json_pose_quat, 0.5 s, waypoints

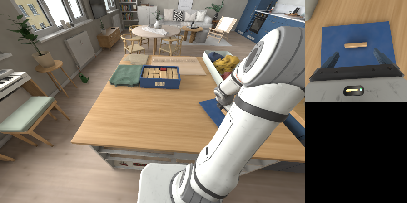R 470 -293 935, 18 -53 -83, -95 -33 0, 110. Base. Head 3 46. Camera 4 154 1465, 70 3 -72, 5 -100 0
{"arm": {"position": [0.470, -0.293, 0.935], "rotation": [0.170, 0.780, -0.555, 0.236], "gripper": 0.110}, "base": [0.000, 0.000, 0.000], "head": [0.049, 0.799]}

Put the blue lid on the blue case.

{"arm": {"position": [0.485, -0.331, 0.875], "rotation": [0.172, 0.777, -0.558, 0.235]}, "head": [0.048, 0.799]}
